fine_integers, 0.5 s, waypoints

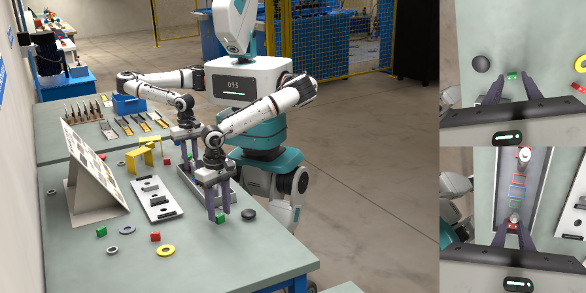R 300 -124 885, 0 0 -100, 85 -53 0, 27. L 553 197 885, 0 0 -100, 97 -24 0, 50. Base. Camera 1530 970 1606, -74 -57 -37, -58 81 -8
30002,-12372,88462,27429,15286,21,2696,55322,19656,88542,24717,19371,-61,5018,0,0,0

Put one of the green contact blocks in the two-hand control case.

29927,-12208,87087,27429,15283,31,1608,55237,19562,87296,24704,19354,-46,5018,-25,1,-1
